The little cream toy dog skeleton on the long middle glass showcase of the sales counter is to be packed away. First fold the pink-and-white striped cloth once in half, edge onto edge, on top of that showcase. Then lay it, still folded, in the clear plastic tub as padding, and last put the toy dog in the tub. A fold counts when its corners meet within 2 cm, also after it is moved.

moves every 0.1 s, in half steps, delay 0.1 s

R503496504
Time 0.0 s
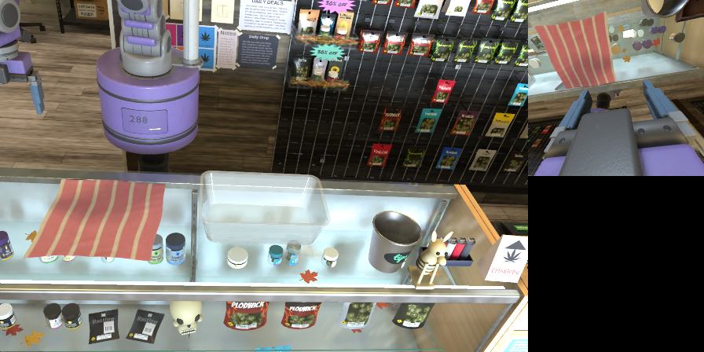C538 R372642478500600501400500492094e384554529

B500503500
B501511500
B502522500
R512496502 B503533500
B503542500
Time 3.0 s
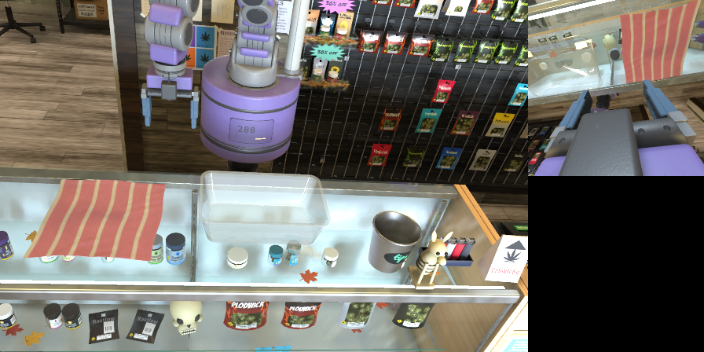C538 R459642478500600501400500495094e472554529

R424560535498578500500
R424558535498578500479
R426558535500578500500
R428558535500578500487
R426560535498580502500
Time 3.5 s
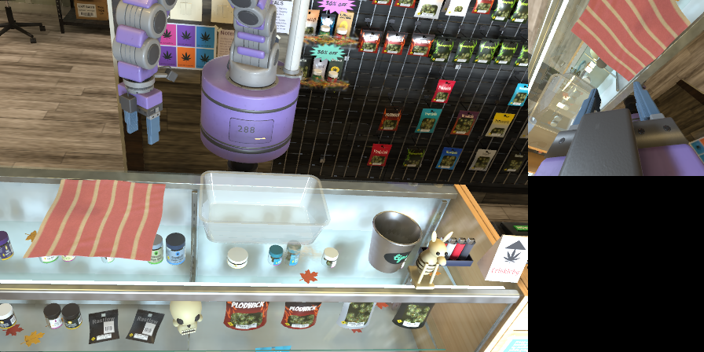C538 R437661488501600501428500569053e455564532

R428560533498578502488
R434560534500578502500
R436566532500576502493
R442578529498558502500
R446592528498538502500
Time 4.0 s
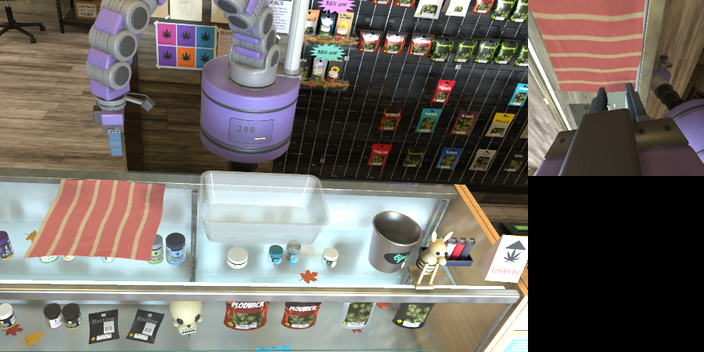C538 R418681496500600501488499599036e441576532

R455606523498520502500
R467610521500506500500
R481568511
R497520505
hold
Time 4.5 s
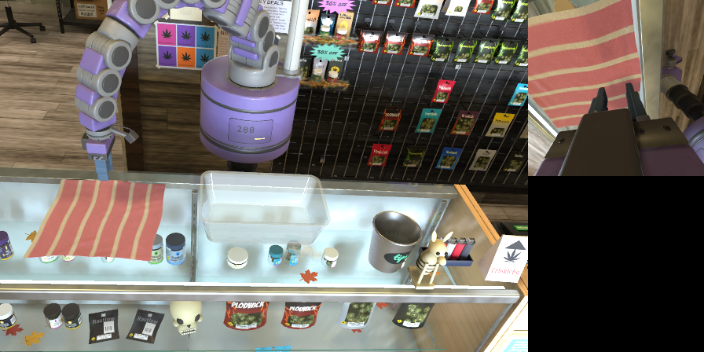C538 R410702500501600500497500600036e433592530

hold
R502496502
hold
R503496504
R505494503
hold
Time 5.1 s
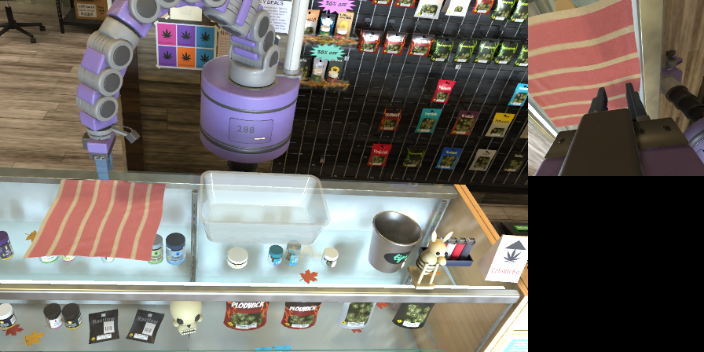C538 R411701500500600500496500600036e433592530

hold
hold
R507538503
R509578505
R507582505
R507562505
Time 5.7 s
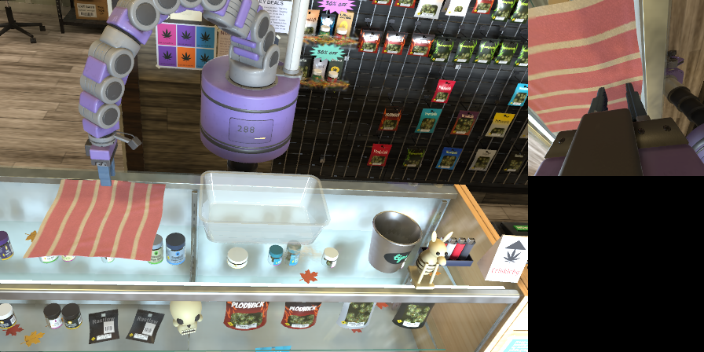C538 R411712500500600500496500600036e432602527

R505530503498498502500
hold
hold
hold
R503498504
